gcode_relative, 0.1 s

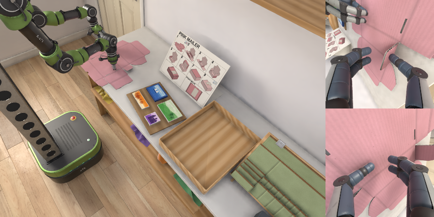R 518 -45 25, 16 50 -85, 26 81 52, 28, tips 0 -20 142, 12 25 146, -12 25 146. L 579 115 65, 13 -75 -65, -11 64 -76, 36, tips 0 28 146, 12 -25 146, -12 -25 146. Base. Camera 10 -1153 1089, 40 45 -80, 77 -63 4

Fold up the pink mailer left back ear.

T1 G91 G1 X0.0 Y0.0 Z0.0 A0.0 B0.0 C0.0 S40.9
T1 M100 (thumb) 0.0 -1.2 0.5
T2 G91 G1 X0.2 Y-12.3 Z-3.1 A0.0 B0.0 C0.0 S35.4
